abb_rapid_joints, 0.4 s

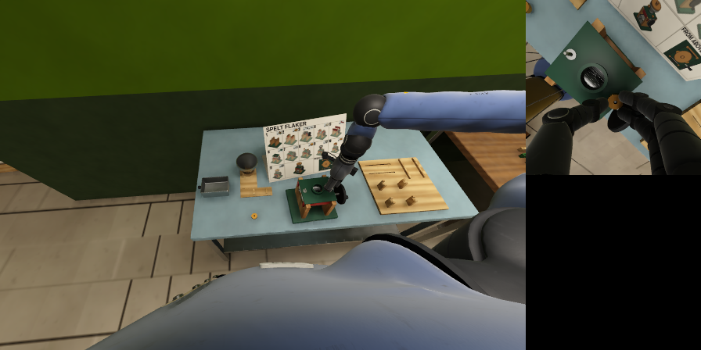R joints 78 71 -100 134 -77 -18 -157, 466 -387 181, 0 0 -100, 62 -79 0, 15, tips 0 -19 176, 15 18 178, -15 18 178. Torso joints 920. Base. Camera 123 -24 889, 53 -11 -84, -20 -98 0
MoveAbsJ [77.8,70.9,-99.7,134.0,-77.4,-18.0,-156.7], vmax, fine, tool0;
g_MoveTo 14.5;
Set_thumb [0.0,-19.3,176.3];
Set_index [15.2,17.7,177.7];
Set_middle [-15.2,17.7,177.8];
Set_torso [920.4];
Set_base [0.0,0.0,0.0];

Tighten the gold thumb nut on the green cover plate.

MoveAbsJ [76.8,70.8,-98.8,133.7,-77.6,-18.1,-139.1], vmax, fine, tool0;
g_MoveTo 14.6;
Set_thumb [0.0,-19.8,176.4];
Set_index [15.2,17.1,177.1];
Set_middle [-15.2,17.2,177.2];
Set_base [0.1,0.0,0.0];
